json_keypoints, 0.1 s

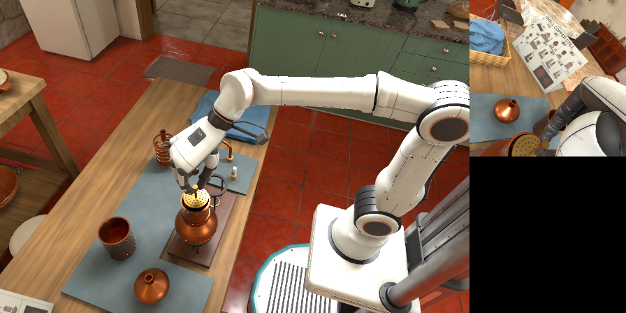R 559 115 320, 2 2 -100, 64 77 3, 0, tips 21 51 176, 23 80 178, 9 64 89, -14 61 80, -31 59 72. Base. Camera 376 557 998, 12 -65 -75, -96 -27 7
{"arm": {"points": [557.0, 111.6, 440.3, 553.0, 106.9, 320.0, 565.8, 122.2, 320.7], "thumb": [21.3, 50.9, 176.2], "index": [22.7, 80.3, 178.1], "middle": [9.4, 63.9, 89.1], "ring": [-14.2, 60.6, 79.7], "little": [-31.4, 59.4, 72.0]}, "base": [0.0, 0.0, 0.000]}

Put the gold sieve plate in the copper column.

{"arm": {"points": [557.2, 113.7, 429.0, 552.9, 108.9, 308.7, 565.8, 124.2, 309.3], "thumb": [23.3, 65.0, 172.2], "index": [24.7, 65.5, 172.9], "middle": [9.4, 63.8, 88.8], "ring": [-14.4, 60.9, 79.4], "little": [-30.5, 59.6, 71.7]}, "base": [-0.3, -0.2, 0.000]}
